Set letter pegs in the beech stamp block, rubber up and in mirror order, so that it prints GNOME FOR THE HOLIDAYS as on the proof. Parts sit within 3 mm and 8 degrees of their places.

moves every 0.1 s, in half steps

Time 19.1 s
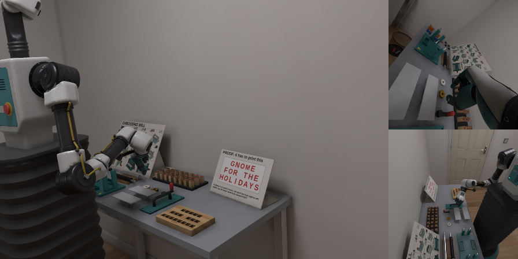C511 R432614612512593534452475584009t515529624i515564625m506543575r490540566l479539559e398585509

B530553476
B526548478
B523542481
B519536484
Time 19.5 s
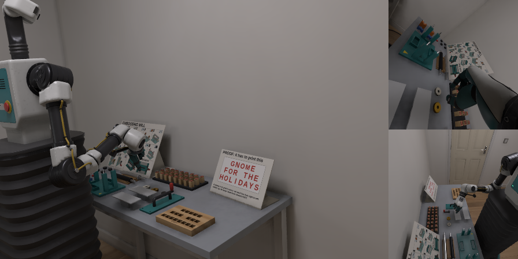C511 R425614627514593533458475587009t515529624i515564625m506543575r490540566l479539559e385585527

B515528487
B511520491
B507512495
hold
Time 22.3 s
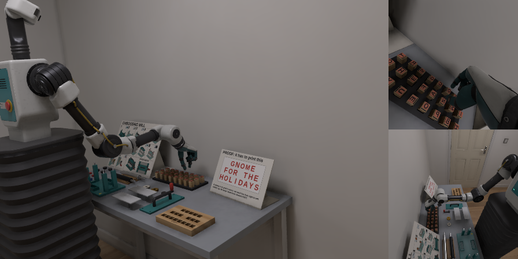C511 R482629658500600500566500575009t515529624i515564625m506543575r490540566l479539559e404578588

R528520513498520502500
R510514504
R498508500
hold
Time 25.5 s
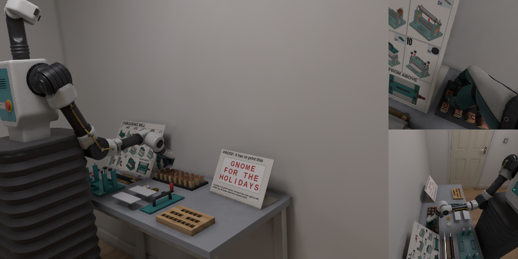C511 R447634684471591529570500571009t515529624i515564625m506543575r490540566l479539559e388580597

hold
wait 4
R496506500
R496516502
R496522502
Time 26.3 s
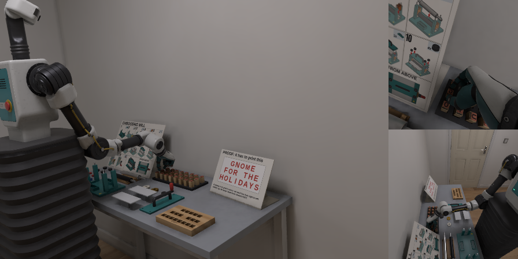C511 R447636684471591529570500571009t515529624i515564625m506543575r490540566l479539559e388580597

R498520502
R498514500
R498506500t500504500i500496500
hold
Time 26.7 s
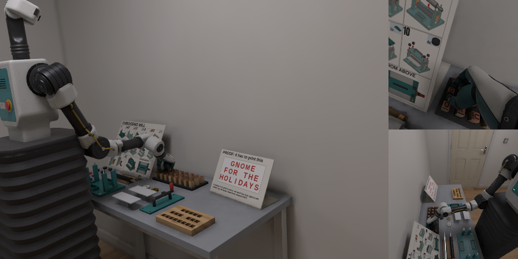C511 R447639684471591529570500571007t515531624i515562626m506543575r490540566l479539559e389580597

Rt500504500i500495500
Ri500496499
Rt501509497i502490496m500500497r500500498l500500498
Rt502515495i503485494r500500497
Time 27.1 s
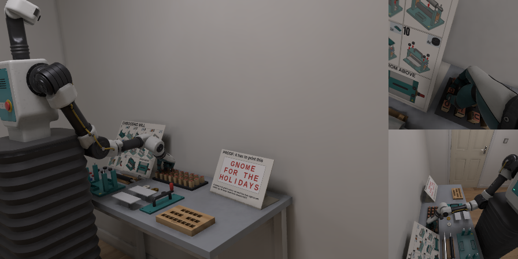C511 R447639684471591529570500571005t515532624i516560625m506543573r490540565l479539558e389580597

R496496500t502517494i503485494m500500497r500500497l501500497
R496486500i502485495m500500497r500500497
R496472500m500500497r500500497l501501497
R498454500m500500497r500500497
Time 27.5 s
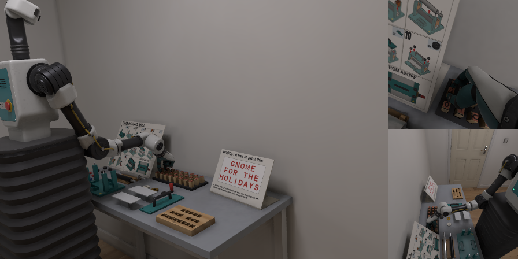C511 R447636684471591529570500571004t515533624i516560625m506544569r490540561l479540555e388580597

R498444496m500500497r500500497l500500498
R505446482500498500500m500500497r500501497l500500498
R513456460
R528464425502494502500i503484494m500500497l500501498
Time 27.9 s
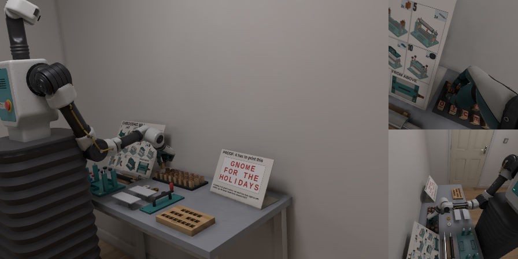C511 R449627679471591529570500572004t515533624i516560625m506544566r490541558l479540553e387581594

R541468395502492502500m500500497r499501499
R550474376502490502500
R552478372502488504500m500501498r500501499l500501499
R552484370502488506500
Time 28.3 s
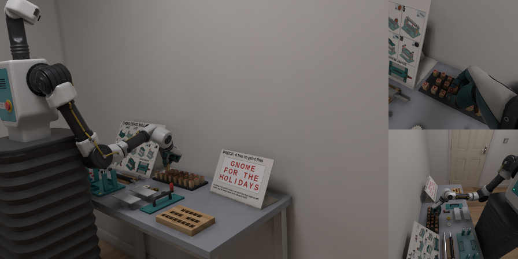C511 R458623656467590528565500576005t515533624i516560625m506544563r490542557l478541551e397585574

R552486370502488506500
R552490370502488506500r499501499
R552490372500490504500
R550492372500492504500
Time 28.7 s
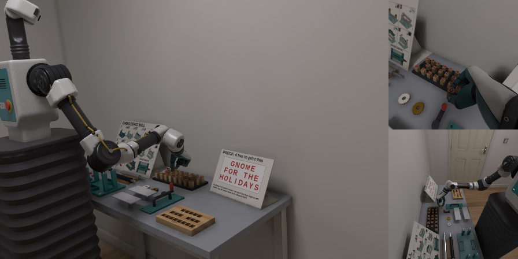C511 R468622633463589526560501580005t515533624i516560625m506545563r490542556l478542551e411578548

R548494371500492504500
R548496369498494504500
R546498369
R544500367
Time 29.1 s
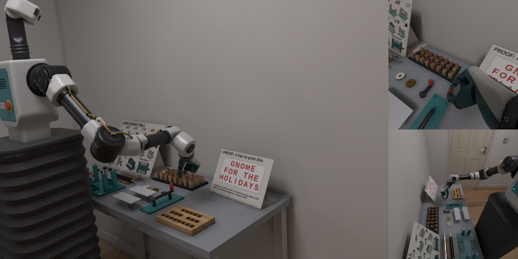C511 R478622604460589524556503583005t515533624i516560625m506545563r489542556l478542551e422562527

R542500365498504500500
R538500367498508498500
R534502367498510498500
R532504365500510496500
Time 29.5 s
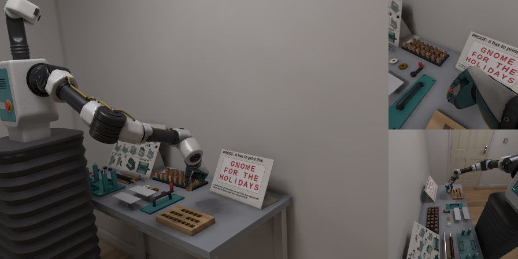C511 R486623578463590525560503580005t515533624i516560625m506545563r489542556l478542551e428544513

R532506367500512496500
R530510369500516494500
R524512377498516494500
R517516402498512494500
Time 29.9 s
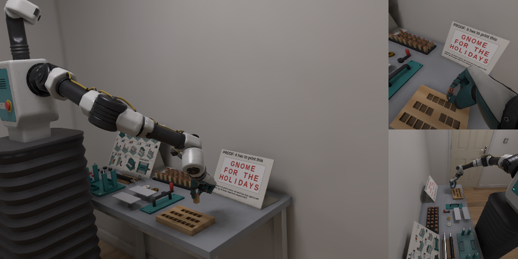C511 R493626553469591527568501573005t515533624i516560625m506545563r489542556l478542551e430534509

R510518434500508496500
R503520468
R498518490500502500500
R496510502
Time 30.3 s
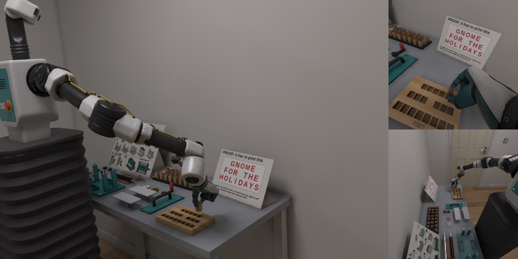C511 R494629546471591529570500571005t515533624i516560625m506545563r489542556l478542551e429538511

hold
hold
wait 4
R498494504
R498494506
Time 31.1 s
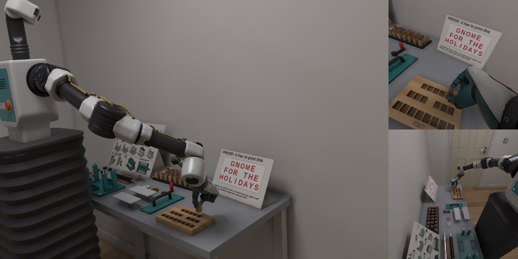C511 R494630546471591529570500571005t515533624i516560625m506545563r489542556l478542551e428539511

hold
hold
hold
Rt503516495r500501500
hold
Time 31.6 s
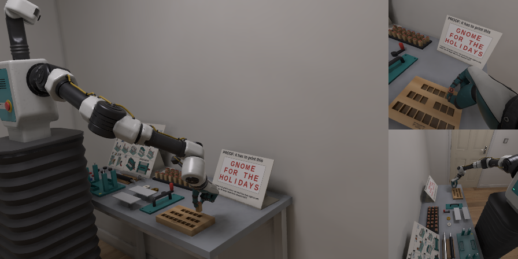C511 R494630547471591529570500571005t515533624i516560625m506545563r490543556l478542551e428539511

hold
R496504502
R496512502
R496518504
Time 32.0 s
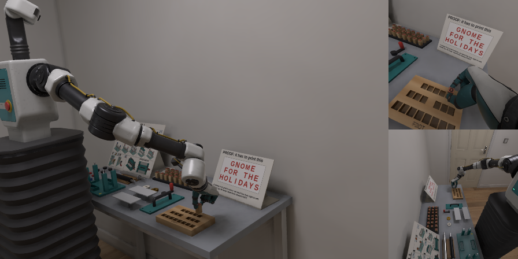C511 R494632547471591529570500571005t516533624i516560625m506545563r490543556l478542551e428541512

R496516502
R498512504
R498508504
R500504504
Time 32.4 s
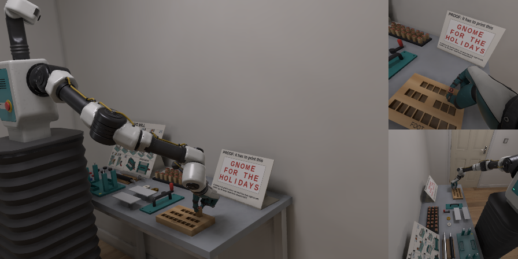C511 R494635547471591529570500571005t516533624i516560625m506545563r490543556l478542551e428545514

R498504504
hold
hold
hold
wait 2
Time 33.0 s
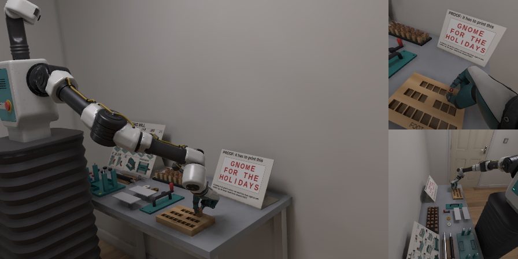C511 R494636547471591529570500571005t516533624i516560625m506545563r490543556l478542551e427546515

R498502502
R498508502
R496512502
R496510502t501512496i501488496
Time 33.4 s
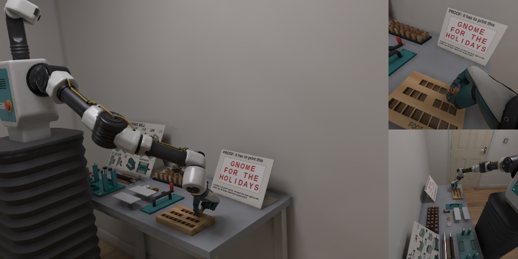C511 R494638547471591529570500571005t516533624i516560625m506545563r490543556l478542551e428548517

Rt500504499i500496499
Rt500499500i500501500
R496498502t500497500i501503500
Rt500496500i500504500
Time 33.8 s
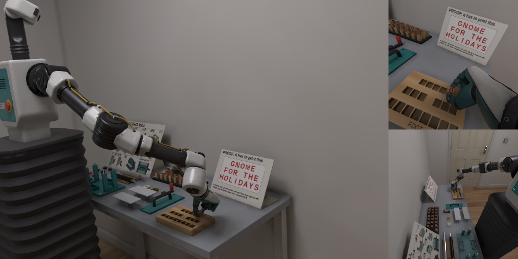C511 R494639547471591529570500571009t516530624i516563625m506545562r490543556l478542551e428549518

hold
Rm500499503r500499502l500499501
Rt499499500i499502500m500499507r500500504l501497503
Rm500498505r500499504l501498505
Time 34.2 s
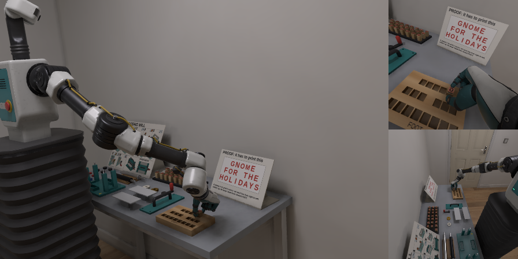C511 R494639547471591529570500571012t516528624i515566625m506543567r490543559l478539553e428549518

R496484502m500500507r501497504
R498474502r500498504l500500502
R498466500m500501504r500499505l500501503
R498466504m500500503l500500504
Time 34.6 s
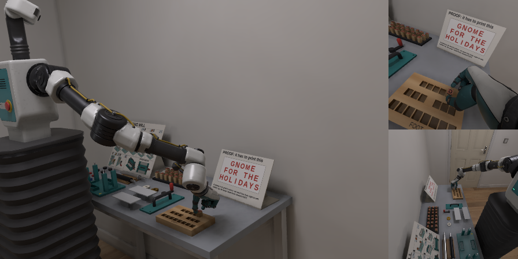C511 R494635547471591529570500571013t515527624i515567625m506543573r490540565l478540557e428546515

R497468520498498500500t500505499i500495499m500500501r500500502l501500502
R499470544498494500500t499500500i500499500m500500501r500500501l501500501
R500470578496490498500t500506499i501494499m500500499r500500499
R501474608494488496500t500498500i500501500m500500501r500500501
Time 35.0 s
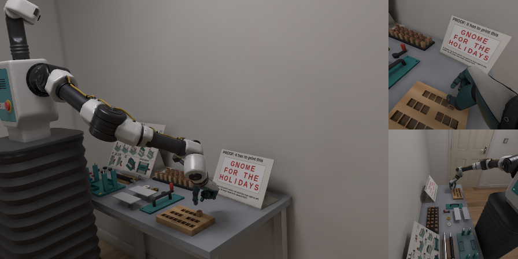C511 R494630557470592525567501574007t515531624i516563625m506543573r490540565l479539559e428542513

R500476628492488496500t501505499i501495499m500501500r500500499
R500480638492488494500t500498501i499502501m500500501r500500501
R498484640492490492500t500504499i500496499m500500499r500500499
R494488640492492490500t500497501i499503501m500500501r500500501
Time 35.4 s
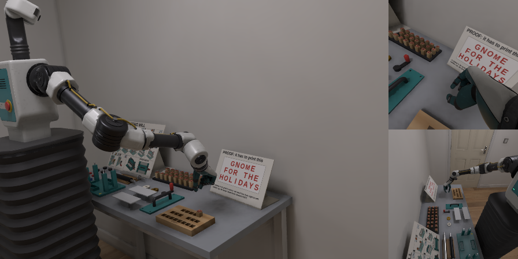C511 R494627583472594519561502579005t515532623i516561625m507543574r490540566l479539559e427551519

R490492638492496488500
R488494636492500486500
R484498640490502486500
R482500637491504484500
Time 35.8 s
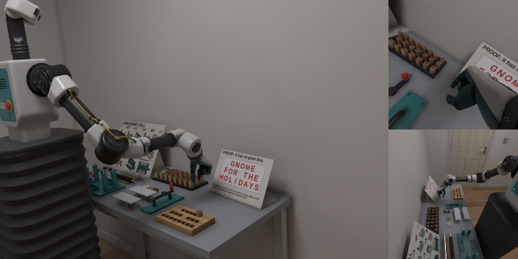C511 R492627609480597513561502579010t515529624i515565626m507544575r490540566l479539559e422567536

R480502637491506484500
R478502633491510484500
R476504633489510484500
R476506631489510484500
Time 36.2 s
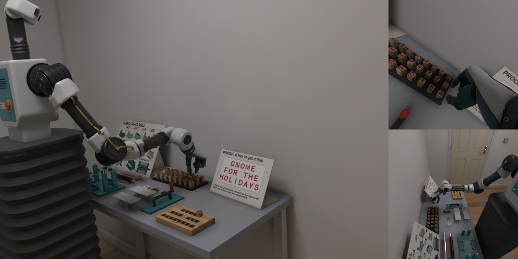C511 R489628635490599508565500576010t515529624i515565626m507544575r490540566l479539559e414578563

R476510631489510484500
R478512623488510486500
R483516594488508490500
R488520564492504492500
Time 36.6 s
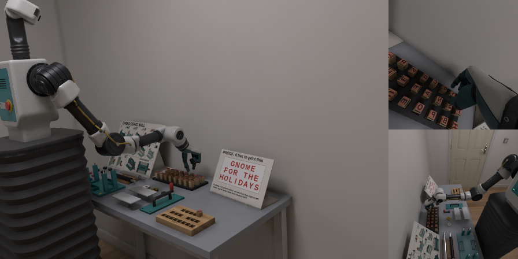C511 R486631656498600502570500572010t515529624i515565626m507544575r490540566l479539559e407577588

R493520530
R496514508
R498506498
hold
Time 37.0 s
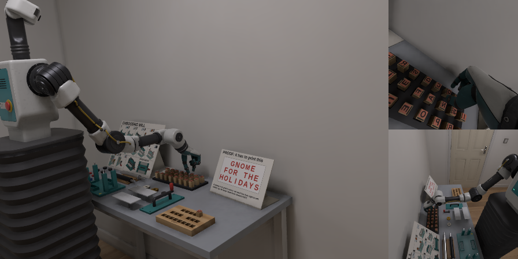C511 R485634659500600500570500571010t515529624i515565626m507544575r490540566l479539559e406575593

hold
hold
hold
hold
hold
hold
R498496498
hold
R498496498
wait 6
R500506502
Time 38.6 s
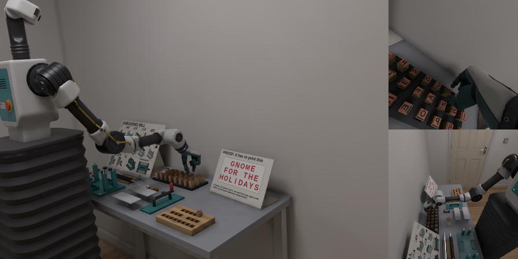C511 R485634659500600500570500571010t515529624i515565626m507544575r490540566l479539559e406575592

R504514504
R502520502
R500520500
R498514500
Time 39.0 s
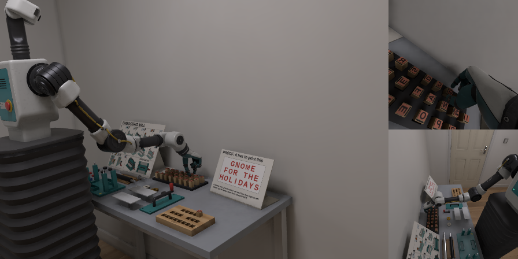C511 R486638659500600500570500571010t515529624i515565626m507544575r490540566l479539559e408574594

R498506502t500505500i501494500
hold
Rt500505500i501493500
Rt500504499i500495499m500500499r500500499
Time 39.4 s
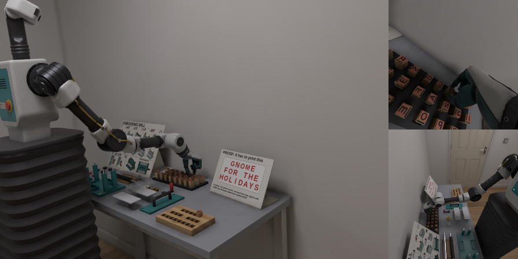C511 R486640660500600500570500571006t515531625i516561626m507544575r490540566l479539559e408574594

Rt501510497i502489496m500500497r500500497l500500499
Rt502517494i503484493l500500497
R496494498t502518493i503483493m500500497r500500497
R496484498t501519494i502483494m500500497r500500497l501500497
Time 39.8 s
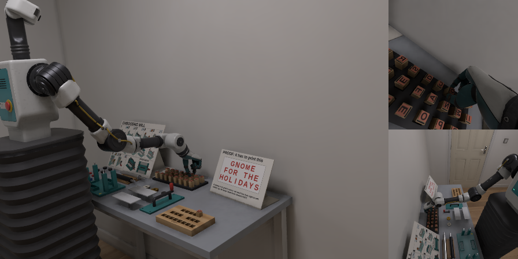C511 R486640660500600500570500571004t515532624i516560625m507544572r490540564l479540557e408574594

R498470500t501518494m500500497r500500497
R498454500i503482494m500500497r500500497l501501498
R498444496t502517494m500500497r500500497l500500498
R499446480498492500500
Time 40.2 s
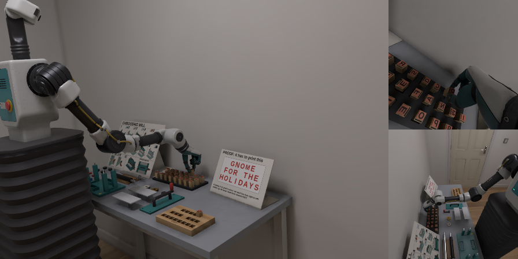C511 R486632659500600500570500571004t515533624i516560626m507544568r490540560l479540554e407575593

R501454456498480502500m500500497r500501497l500500498
R505462418498460504500
R506468386500444504500m500500497
R506472368500434504500m500501498r499501499l500501499
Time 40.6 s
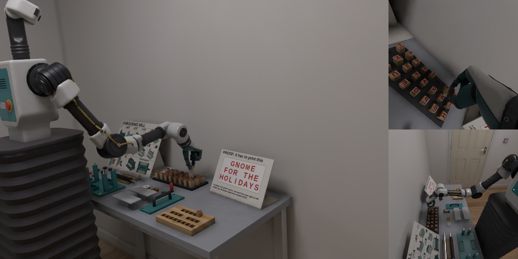C511 R487626649499600499557501582004t515533624i516560626m507544565r490541557l479540552e412577578

R504476360500430506500
R502478358498430506500
R500482360498432504500t503517494m500500499r500502499l500501499
R498488358500434504500
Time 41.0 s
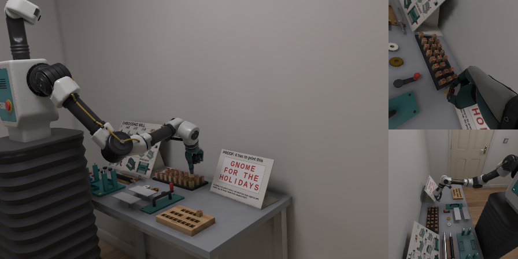C511 R488622619498600497509504600005t515533624i516560626m507545563r490542556l478541551e423571552

R498492358500438504500
R497498356502440502500
R494500358502442500500
R491506356502444500500
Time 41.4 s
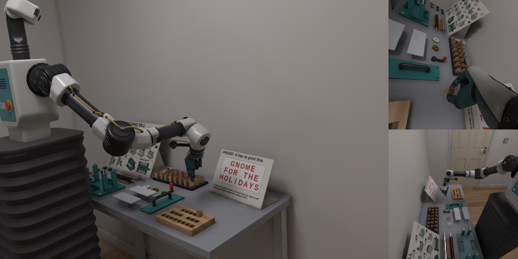C511 R487622595498600496473503596005t515533624i516560626m507545563r490543556l478542551e430558534

R490508358504446500500
R488514360504448500500
R488518370504452500500
R489520400504464500500
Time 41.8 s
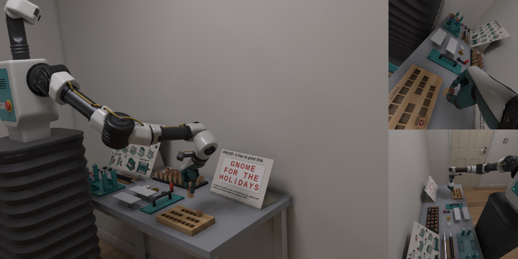C511 R486625565500600499438501578005t515533624i516560626m507545563r490543556l478542551e432551526

R492522428502474500500
R495530464
R496534488
R496524502
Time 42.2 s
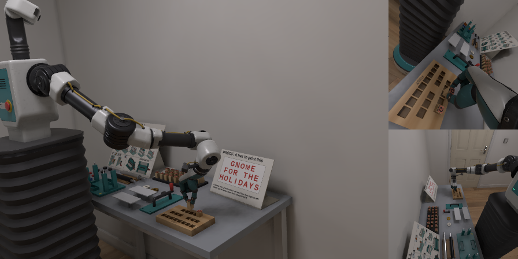C511 R485631555500600501429500570005t516533624i516560626m507545563r490543556l478542551e432553530

hold
hold
hold
R496496500
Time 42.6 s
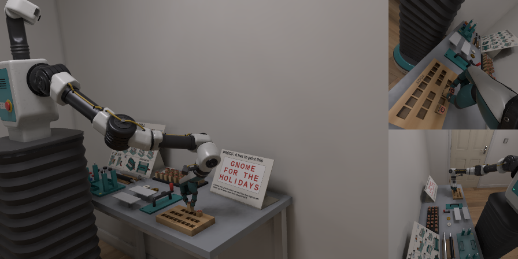C511 R485633555500600500429500571005t516533624i516560626m507545563r490543556l478542551e432554531

hold
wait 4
R496494504
hold
hold
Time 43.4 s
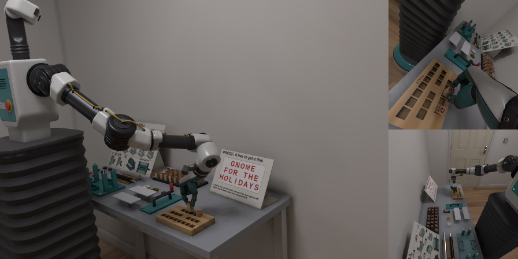C511 R485632555500600500429500571005t516533624i516560626m507545563r490543556l478542551e432554531

hold
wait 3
R498504500
R498510500
R498510504
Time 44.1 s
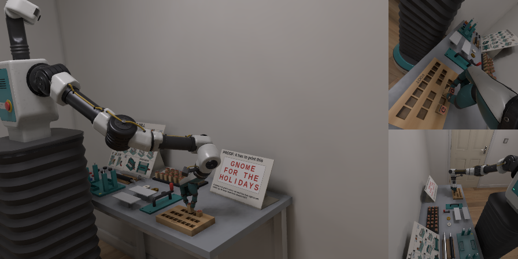C511 R485634555500600500429500571005t516533624i516560626m507545563r490543556l478542551e433554533

R498506504500498500500
R496504506
R496504504
hold
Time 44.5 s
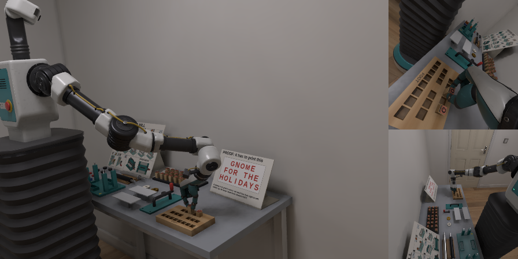C511 R485636556500600500429500570005t516533624i516560626m507545563r490543556l478542551e433556536

R496498502
hold
hold
hold
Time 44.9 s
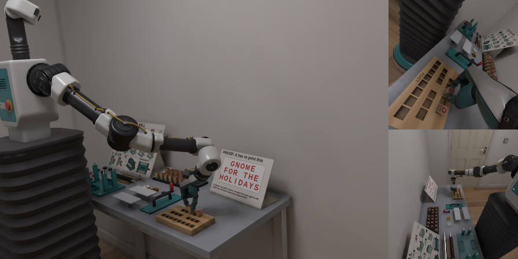C511 R485636556500600500429500570005t516533624i516560626m507545563r490543556l478542551e433556536

R496502500t503517495
R498508500
R498510500
R498508500t502513496i502486495
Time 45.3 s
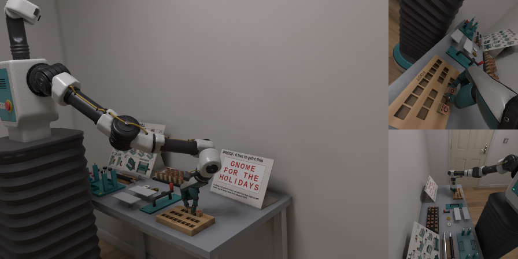C511 R486638556500600500429500570005t516533624i516560626m507545563r490543556l478542551e434556539

Rt500505499i500495499
Rt500499500i500501500
Rt500497500i500503500
Rt500495500i500505500
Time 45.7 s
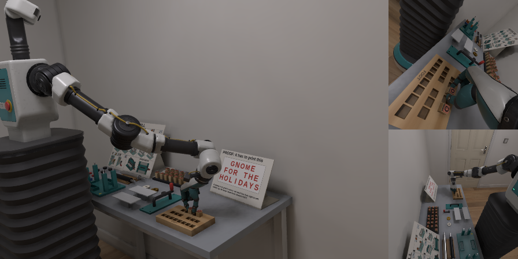C511 R486639555500600500429500570009t516530625i516563626m507545563r490543556l478542551e434556541

Rt499494499i499506499m500499505r500498504l500498504
Rt499497500i499504499m500499504r500499504l500499503
Rm500500506r500498507l501498506
Rt500501500m500500503r500499504l501500503
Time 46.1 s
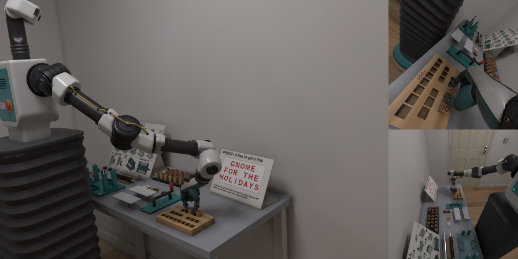C511 R486639556500600500429500570015t515526624i515568625m507544568r490541562l478540556e434556541

R496486502i500499500r500500503l500500503
R496476502m499500502r500500502l500500502
R496468500r500500502
R494464502500502500500m500500505r500499503l501499502
